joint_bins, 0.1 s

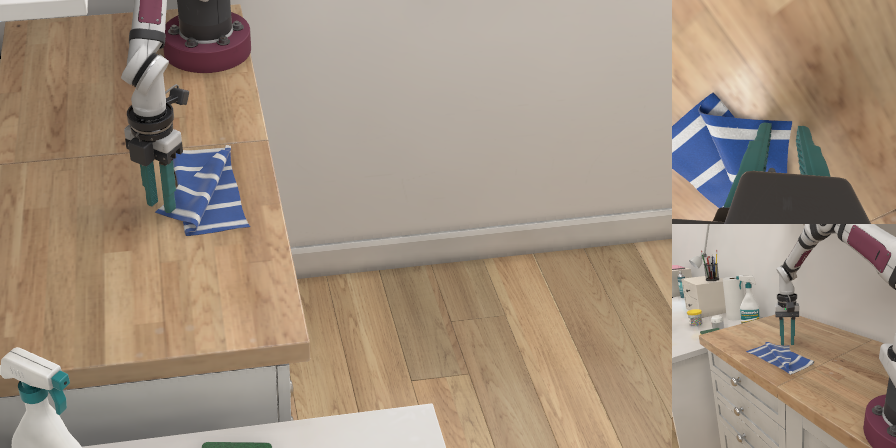R joints 58 58 72 -16 58 12, 269 -425 861, 0 0 -100, -100 -9 0, 24. Camera 1312 -1407 1966, -45 63 -63, 81 58 0

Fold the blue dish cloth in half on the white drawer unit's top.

128 130 127 128 128 128 77
